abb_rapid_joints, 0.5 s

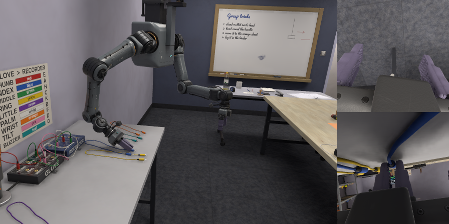R joints 143 112 109 87 68 14 -119, 89 -442 820, 79 23 -57, -28 96 0, 12. L joints 16 -7 -23 80 1 -97 23, 489 49 875, 0 0 -100, 0 -100 0, 94. Torso joints 544. Base. Camera 804 -1567 1436, -38 88 -29, 91 41 5
T_ROB_R: MoveAbsJ [143.0,112.4,108.6,86.9,67.7,13.6,-119.3], vmax, fine, tool0;
T_ROB_R: g_MoveTo 11.7;
T_ROB_L: MoveAbsJ [15.5,-6.6,-23.2,79.9,1.4,-96.8,22.7], vmax, fine, tool0;
T_ROB_L: g_MoveTo 94.0;
Set_torso [544.4];
Set_base [0.0,0.0,0.0];

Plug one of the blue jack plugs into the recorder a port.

T_ROB_R: MoveAbsJ [141.7,108.9,108.0,92.2,68.0,10.3,-120.8], vmax, fine, tool0;
T_ROB_R: g_MoveTo 0.0;
T_ROB_L: MoveAbsJ [15.6,-6.7,-23.2,79.8,1.4,-96.7,22.7], vmax, fine, tool0;
